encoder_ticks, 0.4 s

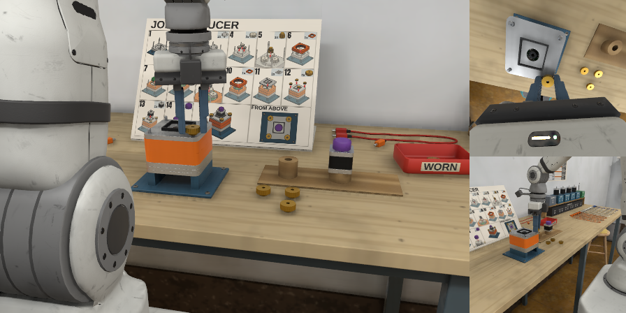R joints -1 7 122 0 51 161, 460 10 120, 0 0 -100, 34 -94 0, 24. Torso joints 405. Base. Camera -222 -220 334, 91 21 -35, 22 -97 -1
2033,2131,3433,2050,2626,3884,24,405,0,0,2048

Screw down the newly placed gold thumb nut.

2033,2130,3429,2051,2631,3883,39,405,0,0,2048
